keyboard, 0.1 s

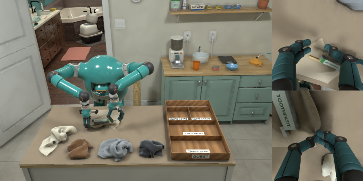R -369 1055 1413, 0 100 -1, -5 -1 -100, 0, tips 0 -4 142, 12 4 144, -12 6 145. L -171 1001 1399, 0 100 -3, -89 -2 -45, 34, tips 0 26 145, 12 -25 147, -12 -25 147. Base. Camera 1878, -2 48 87, 100 3 0

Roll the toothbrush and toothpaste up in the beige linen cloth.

R> f1 s1 L> s1 i1 e3
